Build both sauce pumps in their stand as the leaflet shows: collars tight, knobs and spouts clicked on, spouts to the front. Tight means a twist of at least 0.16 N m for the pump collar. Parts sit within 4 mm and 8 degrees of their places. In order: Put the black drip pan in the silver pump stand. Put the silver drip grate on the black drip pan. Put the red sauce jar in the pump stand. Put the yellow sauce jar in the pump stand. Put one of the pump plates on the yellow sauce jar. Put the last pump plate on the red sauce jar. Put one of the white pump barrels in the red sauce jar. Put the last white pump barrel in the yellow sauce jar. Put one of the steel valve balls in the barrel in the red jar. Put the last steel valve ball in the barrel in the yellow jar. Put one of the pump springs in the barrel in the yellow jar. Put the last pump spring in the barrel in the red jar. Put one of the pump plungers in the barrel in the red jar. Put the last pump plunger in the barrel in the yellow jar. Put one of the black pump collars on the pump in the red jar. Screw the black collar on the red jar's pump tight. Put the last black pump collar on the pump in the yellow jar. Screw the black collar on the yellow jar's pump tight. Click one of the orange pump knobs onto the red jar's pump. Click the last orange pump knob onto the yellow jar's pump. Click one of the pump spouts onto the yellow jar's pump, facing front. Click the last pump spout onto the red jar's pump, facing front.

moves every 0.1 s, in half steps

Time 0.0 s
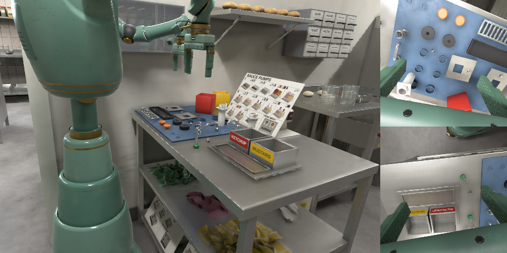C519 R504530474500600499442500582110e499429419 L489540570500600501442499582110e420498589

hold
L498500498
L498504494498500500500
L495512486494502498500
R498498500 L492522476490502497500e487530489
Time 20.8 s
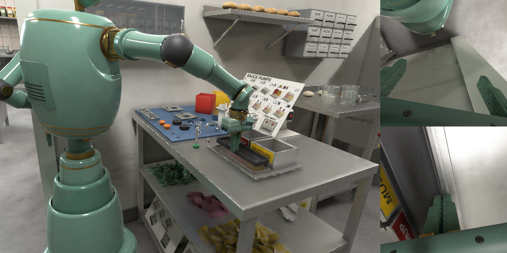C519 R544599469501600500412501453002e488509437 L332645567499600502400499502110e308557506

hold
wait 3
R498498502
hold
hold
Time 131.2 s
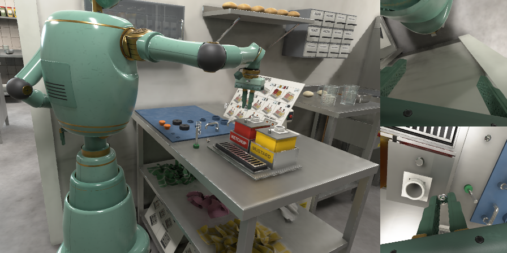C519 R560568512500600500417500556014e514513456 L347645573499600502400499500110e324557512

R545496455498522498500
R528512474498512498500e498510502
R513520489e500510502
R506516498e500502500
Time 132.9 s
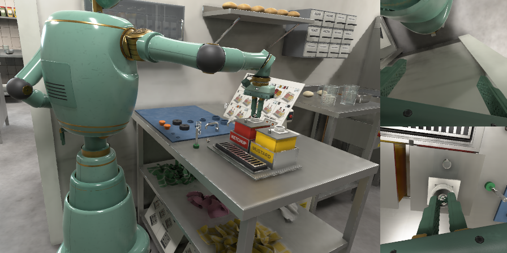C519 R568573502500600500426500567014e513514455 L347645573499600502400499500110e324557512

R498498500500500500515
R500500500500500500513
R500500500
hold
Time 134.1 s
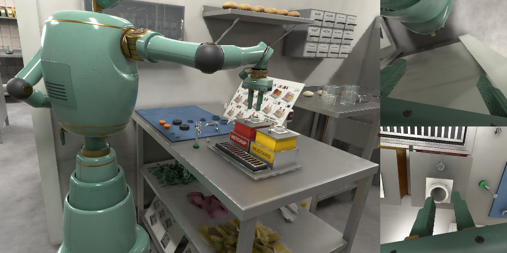C519 R564565503500600500428500569032e512514453 L347645573498600502400498500110e324557512

R410516534498520500500e478512477
R400534537500522502500e476508476
R398536535500522502500e481504481
R402540533500526502500e485502485
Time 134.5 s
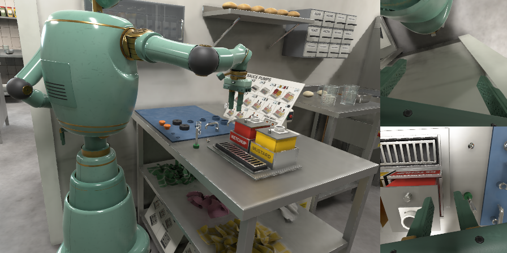C519 R547569509501600499437501578032e507515449 L347645573499600502400499500110e324557512

R406548532500528502500e491500491
R416564530502522502500e498502500
R428578527502514502500e504504506
R447588520
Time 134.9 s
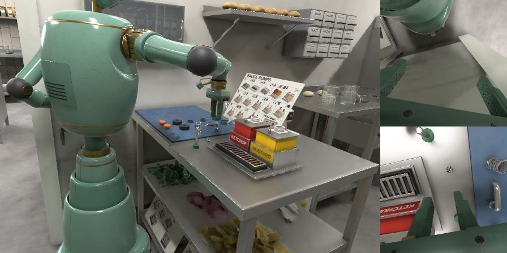C519 R527583516500600499452501588032e507516448 L347645573499600502400499500110e324557512

R467588512
R484572505e524486522
R494546502e521480521
R496522502
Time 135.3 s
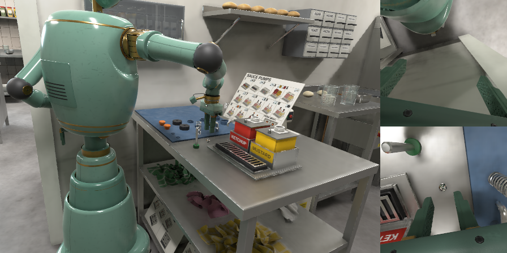C519 R523597518500600499452501588032e512513453 L347645573498600502400498500110e324557512

R498506500
R500500500
hold
hold
hold
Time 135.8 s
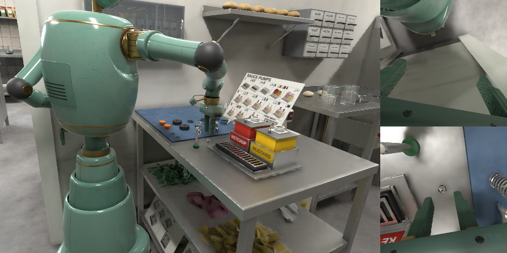C519 R523599518500600499452501588032e512513453 L347645573499600502400499500110e324557512

R500506498
R502516498
R502528496e513494515
R502536496e517490521
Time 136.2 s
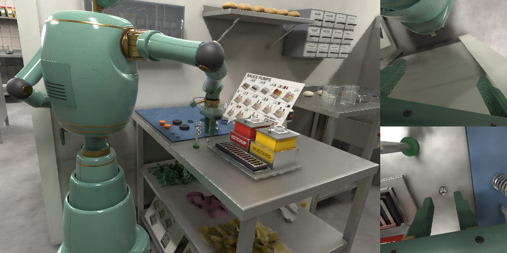C519 R523602517500600499452501588032e513512455 L347645573499600502400499500110e324557512

R500538498e520492523
R498534500
R500526500
R500516498
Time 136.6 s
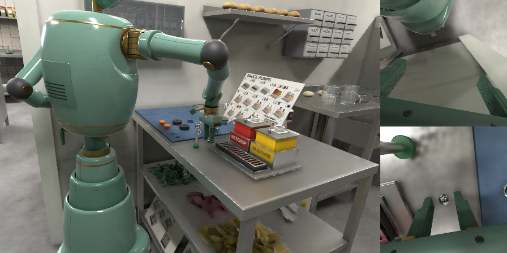C519 R523610517500600499452501588032e517511459 L347645573499600502400499500110e324557512

hold
R498502500
hold
R500500500500502500468
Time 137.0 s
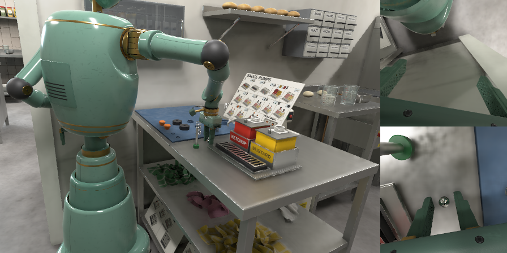C519 R523611517500600499452500588032e517511460 L347645573499600502400499500110e324557512

hold
R500498500500500500500
hold
hold
hold
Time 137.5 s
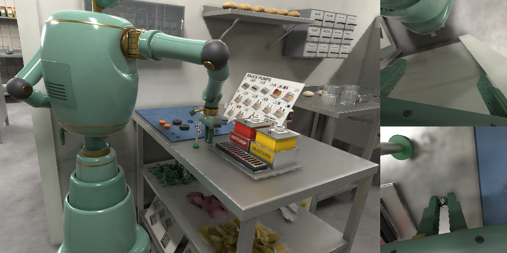C519 R523610517500600499453500588014e517511460 L347645573499600502400499500110e324557512

R500486498
R502468496
R511444483500502500500
R522426468500506500500
